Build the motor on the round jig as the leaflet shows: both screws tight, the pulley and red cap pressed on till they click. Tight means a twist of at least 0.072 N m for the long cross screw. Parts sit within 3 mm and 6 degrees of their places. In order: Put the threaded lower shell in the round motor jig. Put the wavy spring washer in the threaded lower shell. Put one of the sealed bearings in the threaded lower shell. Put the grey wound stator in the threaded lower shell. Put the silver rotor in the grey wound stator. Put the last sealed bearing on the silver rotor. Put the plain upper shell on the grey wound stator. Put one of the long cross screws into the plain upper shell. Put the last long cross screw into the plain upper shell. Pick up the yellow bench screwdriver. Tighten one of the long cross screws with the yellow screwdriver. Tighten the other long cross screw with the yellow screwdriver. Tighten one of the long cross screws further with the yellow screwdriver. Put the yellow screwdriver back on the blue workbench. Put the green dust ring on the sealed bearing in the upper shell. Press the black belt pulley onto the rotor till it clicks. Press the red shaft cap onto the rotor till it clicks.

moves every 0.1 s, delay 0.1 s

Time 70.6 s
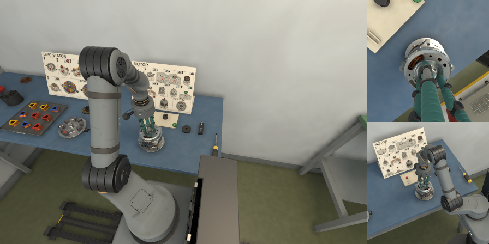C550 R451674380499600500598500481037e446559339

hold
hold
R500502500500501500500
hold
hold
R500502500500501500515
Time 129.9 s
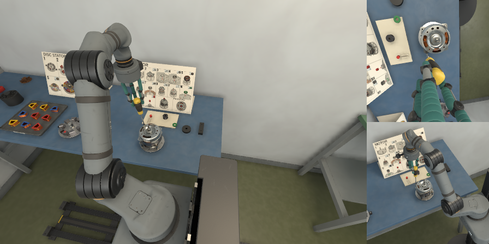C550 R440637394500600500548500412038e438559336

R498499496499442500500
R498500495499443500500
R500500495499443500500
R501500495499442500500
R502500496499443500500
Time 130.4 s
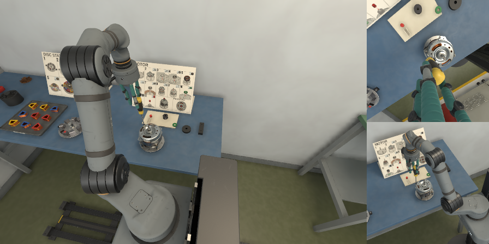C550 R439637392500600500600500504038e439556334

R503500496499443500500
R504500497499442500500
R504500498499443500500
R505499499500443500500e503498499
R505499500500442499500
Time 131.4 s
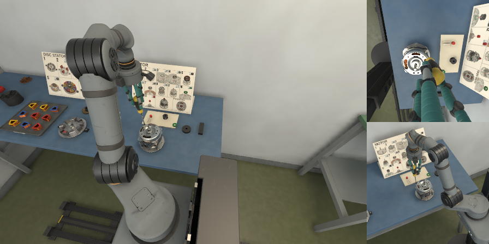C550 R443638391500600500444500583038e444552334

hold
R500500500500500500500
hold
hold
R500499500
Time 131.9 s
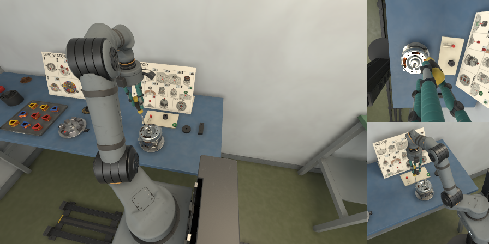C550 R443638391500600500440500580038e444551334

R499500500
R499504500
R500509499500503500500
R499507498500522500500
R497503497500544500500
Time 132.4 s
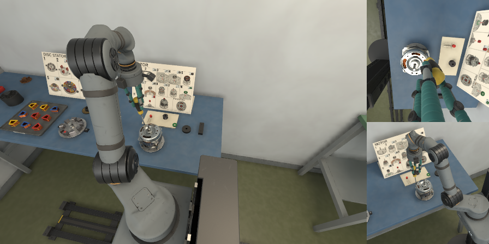C550 R443639391500600500446500584038e444552334

R496504498500555500500
R495504498500558500500
R495504499499559501500
R495503501499558501500
R495504502499559501500
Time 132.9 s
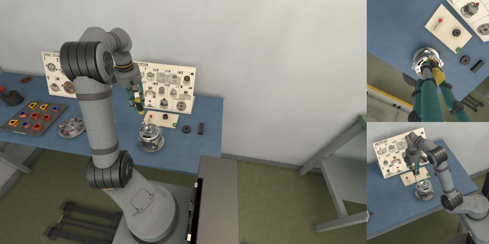C550 R441639391501600501545499589038e441553333

R495504502500559501500
R496504502500558502500
R497504504500558502500
R497504505500559502500
R498504505500559502500
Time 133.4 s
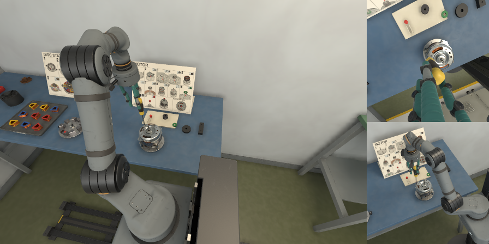C550 R439639393502600500600498499038e439556334

R500504504501558502500
R501504504501558502500
R502504504501558502500
R502504504501558501500e499509501
R503504503501559501500
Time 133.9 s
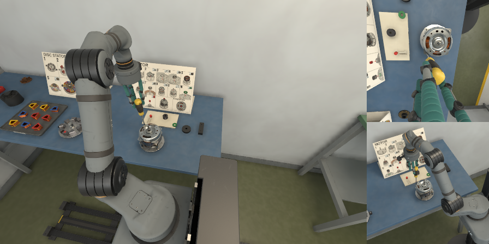C550 R440639395501600499544499410038e438559337

R504504502502558501500
R504504501502558501500
R504504500501558501500
R504504499501558500500
R503504498501555500500
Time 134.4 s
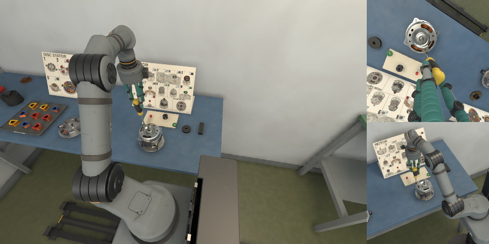C550 R443639395499600499440499420038e439562337

R502500499501537499500
R501495500500511499500
R499494503500480499500
R497496503500455500500
R496499502500445500500
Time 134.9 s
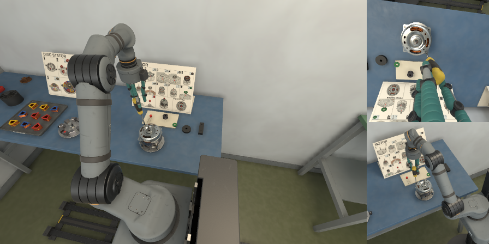C550 R443638394500600500426500433038e439562336

R495500502500443500500
R494500501499443500500
R495499500499443500500
R496499498500442500500
R496500497500443500500
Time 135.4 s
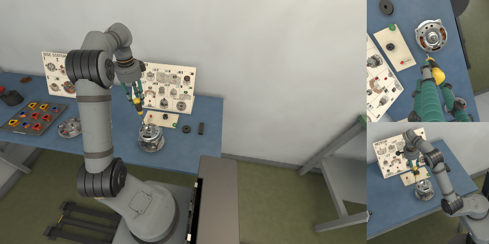C550 R441638395501600500526500403038e439559336

R496500496499443500500
R497500496499442500500
R499500496499442500500
R500499495499443500500e501497497
R500499495499442500500
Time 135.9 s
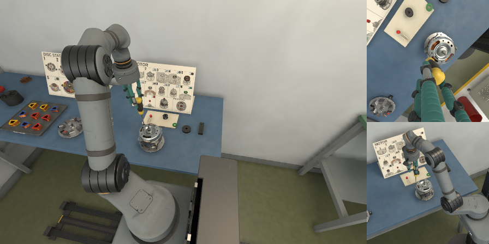C550 R439638393500600500598500480038e439556335

R501500495499443499500
R503500496499443499500
R504500497499443500500
R504500497499442500500
R504499498500442500500
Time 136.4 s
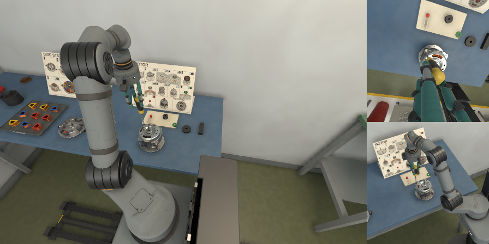C550 R440638391500600500563500578038e441553333

R504500499500442500500
R505500500499442499500
R505500501499442499500
R504499502500445500500
R502500502500465500500
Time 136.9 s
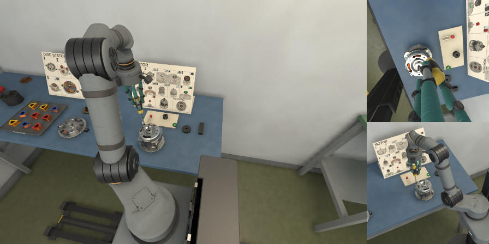C550 R443638391500600500458500591038e444551333

R500500501500487500500
R500500500
hold
hold
hold
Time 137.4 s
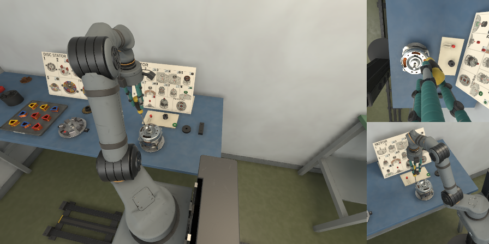C550 R443638391500600500440500580038e446551334

R499505500
R499509499500504500500
R498507498500525500500
R497504497500546500500
R495504498499556500500
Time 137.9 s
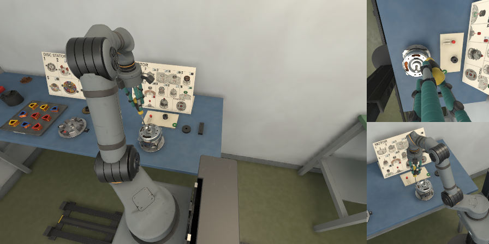C550 R442639391500600501463499593037e444551334

R495504499499559501500
R495504500499559501500
R495504501499558501500e492508503
R495504502499558501500
R495504502500558501500
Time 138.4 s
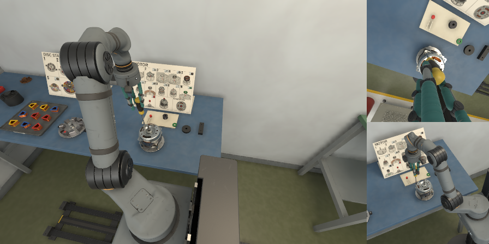C550 R440639391501600501566499575037e440553333

R496504503500558502500
R497504504500558502500
R498504505500558502500
R499504505500558502500
R500504504501559502500
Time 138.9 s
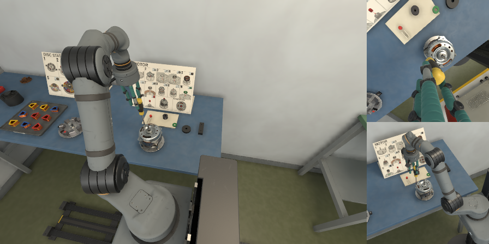C550 R439639393502600500597498475037e438556335

R501504504501558502500
R502504504501558502500
R503504504501558501500
R503504502501558501500
R504504501502558501500
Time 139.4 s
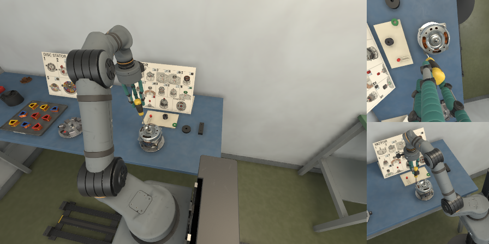C550 R441639395501600499521499402037e438559338

R504504500502558500500
R504504500501558500500
R504505499501558500500
R504504498501554500500
R502499499501534500500
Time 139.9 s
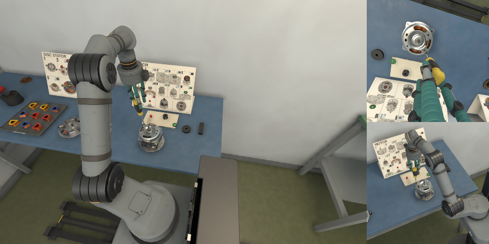C550 R443639394499600500423500436037e439561336

R500495501500508499500
R499494503500477499500
R497497503500454499500
R496499502500445500500
R495499502500443500500
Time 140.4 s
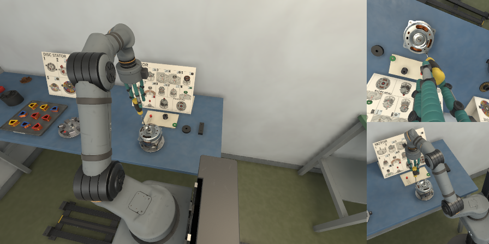C550 R443638395501600500443500418038e439560336

R495500501499442500500e499499502
R495500500499442500500
R495500498499443500500
R496499497500443500500
R496499497500442500500
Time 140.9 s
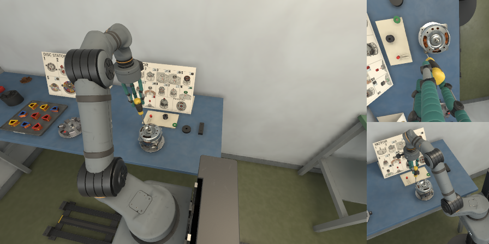C550 R440638395501600500548500412038e439559336

R497500496499442500500
R498500495499442500500
R500500496499443500500
R501499495499443500500
R501500495499443500500
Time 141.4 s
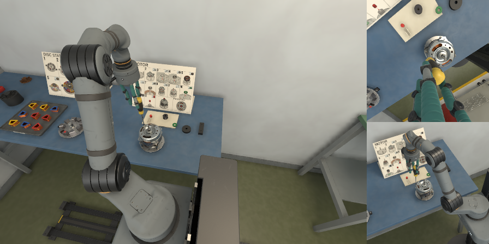C550 R439638392500600500600500504038e439555334

R502500496499442499500
R503500496499442499500
R504500497499443500500
R505500498499443500500
R505499500500443500500
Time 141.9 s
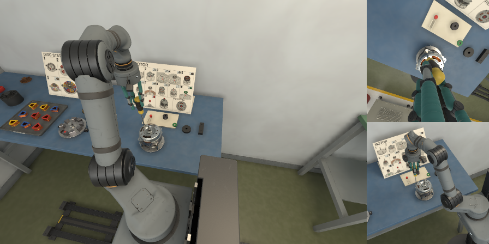C550 R441638390500600500542500591038e442552333

R504500500500442500500
R504500501499442500500e504499501
R504500502500447499500
R503500501500467499500
R501499500500489500500
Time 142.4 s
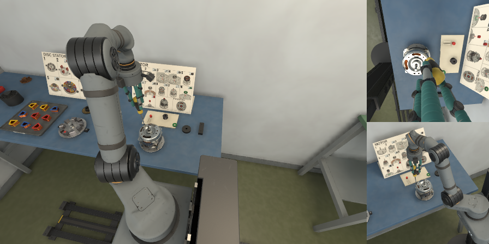C550 R443638391500600500444500583038e445551333

hold
R500500500500500500500
R500500500
hold
R500500500
R499505500
R498509500500503500500
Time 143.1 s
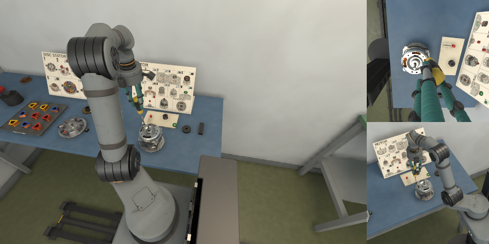C550 R443638391500600500440500580037e445551334

R498507500500522500500
R497504498500544500500
R496504498500555500500
R495504499500558501500
R496504500499558501500
